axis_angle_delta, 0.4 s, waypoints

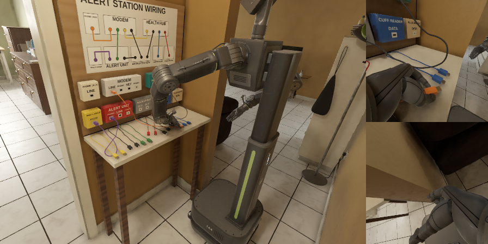R 209 -223 818, -3 94 -33, 70 -21 -68, 81, tips 13 -10 103, 18 89 104, 3 89 105, -11 90 102, -24 88 86. L 341 213 833, -45 -55 -70, -77 64 0, 6, tips 13 -26 105, 13 -53 106, 6 -37 62, -9 -34 55, -18 -32 50. Base. Camera -367 1015 1386, 58 -68 -44, -74 -67 7

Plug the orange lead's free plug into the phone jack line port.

right position: 0.0 0.0 0.0
left position: -0.1 -0.1 0.7; gripper: 0.0; thumb: 0.2 -1.8 -0.7; index: 0.3 1.7 -0.7; middle: 0.0 0.0 -0.3; ring: 0.0 0.0 -0.2; little: 0.1 0.0 -0.2
base: 0.0 0.0 0.0
